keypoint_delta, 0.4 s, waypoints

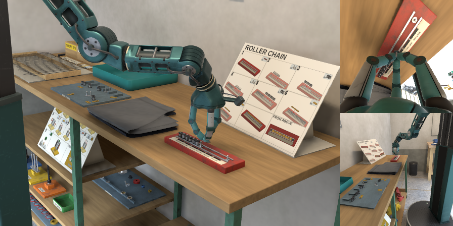R 118 486 1194, 0 100 0, -78 0 -63, 3, tips 0 -9 152, 9 5 152, -9 5 152. Base. Camera 551, 1 33 94, 100 -3 0

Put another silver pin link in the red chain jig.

R486517487526494521533500527t500502499i500499500m500499500 B500500500
